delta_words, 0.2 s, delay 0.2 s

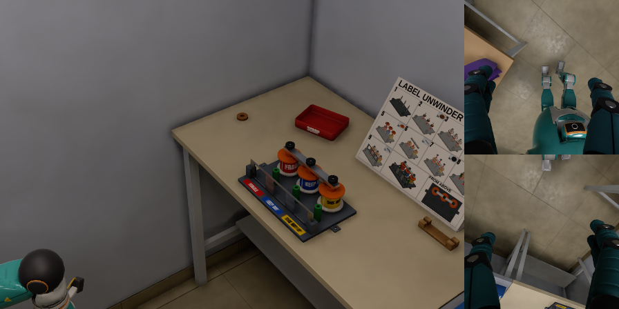R -32 983 446, 0 100 0, -93 0 37, 126, tips 0 -75 146, 12 74 147, -12 74 147. L -326 977 630, 0 100 0, 93 0 -37, 126, tips 0 75 145, 12 -74 147, -12 -74 147. Base. Camera 2104, -1 63 78, 100 2 0

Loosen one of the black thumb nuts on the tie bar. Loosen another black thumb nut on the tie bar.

R right 1 away 1 tipaway 0 L right 1 away 1 tipaway 0 B597496490
